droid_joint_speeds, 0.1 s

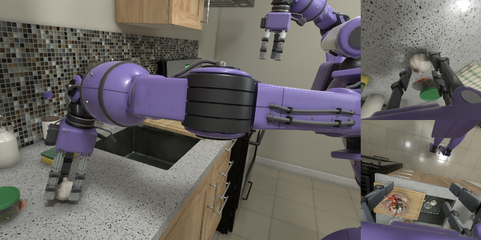R joints 38 130 34 115 -36 104 -128, 344 -229 1274, 0 0 -100, 0 100 0, 128. L joints 107 78 -83 72 84 -76 71, 724 442 957, 19 22 -96, -77 64 0, 52. Torso joints 405. Camera 260 780 1313, 39 -86 -31, -90 -43 6

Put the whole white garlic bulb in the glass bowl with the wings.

[-0.01, 0.01, 0.00, 0.00, 0.00, -0.01, -0.01, 0.00, 0.18, 0.02, 0.11, 0.06, 0.00, -0.29, 0.02, 0.66, 0.000]
